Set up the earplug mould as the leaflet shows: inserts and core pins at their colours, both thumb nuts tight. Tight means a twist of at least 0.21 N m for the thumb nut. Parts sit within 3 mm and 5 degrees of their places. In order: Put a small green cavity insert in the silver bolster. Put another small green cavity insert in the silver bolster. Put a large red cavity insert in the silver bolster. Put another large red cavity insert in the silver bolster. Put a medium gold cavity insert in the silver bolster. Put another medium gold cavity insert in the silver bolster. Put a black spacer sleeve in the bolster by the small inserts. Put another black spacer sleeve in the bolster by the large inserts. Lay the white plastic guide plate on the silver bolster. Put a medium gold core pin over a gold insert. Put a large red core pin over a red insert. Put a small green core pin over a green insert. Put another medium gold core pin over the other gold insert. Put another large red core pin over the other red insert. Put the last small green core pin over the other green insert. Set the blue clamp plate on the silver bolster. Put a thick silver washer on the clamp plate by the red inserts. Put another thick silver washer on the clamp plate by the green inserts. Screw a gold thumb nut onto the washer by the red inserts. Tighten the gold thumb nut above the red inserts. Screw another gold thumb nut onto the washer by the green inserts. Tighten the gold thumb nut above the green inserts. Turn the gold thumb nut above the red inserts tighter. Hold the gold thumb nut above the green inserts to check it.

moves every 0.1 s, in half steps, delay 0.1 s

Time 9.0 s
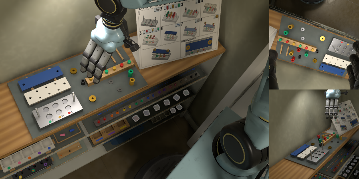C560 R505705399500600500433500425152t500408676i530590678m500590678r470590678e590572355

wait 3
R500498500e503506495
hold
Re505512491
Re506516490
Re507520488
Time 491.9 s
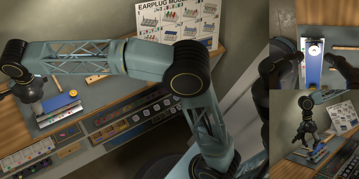C560 R440744369500600499449500586042t500466676i530625657m500532678r470625657e553652356

hold
R514494497t500498500m500502500
R528490493t500494500m500506500e525486497
R541484490t500491500m500509500
R547482489t500489500m500511500
R551482489500498500500t500488500m500512500
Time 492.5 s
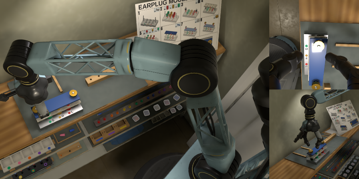C560 R447742368499600500449500586054t500461676i530625657m500538678r470625657e561647353

R554482493501496498500t500487500m500512500
R554484496501492498500t500487500m500512500
R556484497498490499500t500487500m500512500
R555484499498490499500t500487500m500512500
R554484500500490500500t500487500m500512500
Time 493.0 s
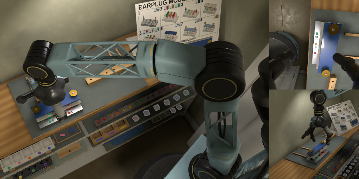C560 R461737366499600500444500583089t500443676i530624657m500556679r470625657e574641347

R555484499500490500500t500487500m500512500
R557482500501490498500t500486500m500512500
R554482500499490497500t500489500m500512499
R555484499499490497500t500492500m500511499
R554484500500488500500t500491500m500511499
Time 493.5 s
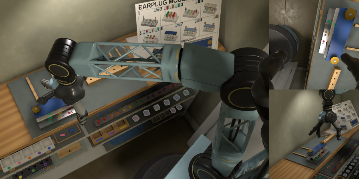C560 R476733366499600500436500577124t500426676i530624657m500574679r470625657e587637339

R555482499500488500500t500486500m500511500
R555482499499490497500t500485499m500512500
R550484498499490497500t500490500
R540488499500492500500
R531490500500496500500t500497500
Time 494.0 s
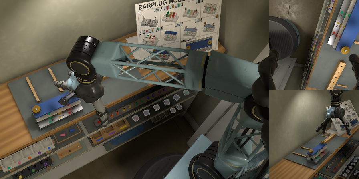C560 R490729365499600500428500570152t500409676i530624657m500590678r470625657e599634330

R516496501
hold
hold
hold
hold
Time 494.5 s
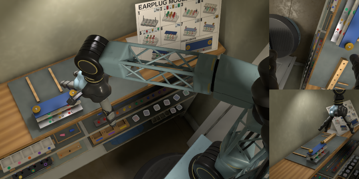C560 R493728365499600500428500569152t500407676i530624657m500591678r470625657e600634328

hold
hold
hold
hold
hold
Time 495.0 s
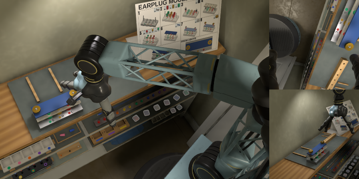C560 R493728365500600500428500569152t500407676i530624657m500591678r470625657e600634329

hold
hold
hold
hold
hold
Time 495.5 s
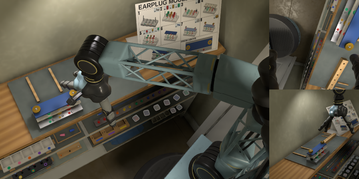C560 R493728365500600500428500569152t500407676i530624657m500591678r470625657e600634329

done
